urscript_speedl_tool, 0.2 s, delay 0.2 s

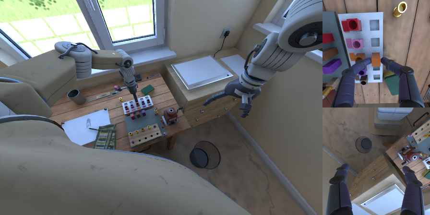R 255 371 228, 0 100 0, -93 0 37, 126, tips 0 -74 146, 0 74 147. L -184 616 470, 0 100 0, -37 0 93, 20, tips 0 19 145, 0 -18 147. Base. Camera 668, 0 84 54, 100 0 0

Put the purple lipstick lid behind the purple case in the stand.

speedl(in_tool([0.000, 0.000, 0.000, 0.00, 0.00, 0.00]), a=5) # right
rq_move(0) # right
set_thumb([0.000, 0.000, 0.000]) # right
set_index([0.000, 0.000, 0.000]) # right
speedl(in_tool([0.000, 0.000, 0.000, 0.00, 0.00, 0.00]), a=5) # left
rq_move(196) # left
set_thumb([0.000, 0.013, 0.005]) # left
set_index([0.000, 0.000, 0.000]) # left
set_base([0.000, 0.000, 0.00])
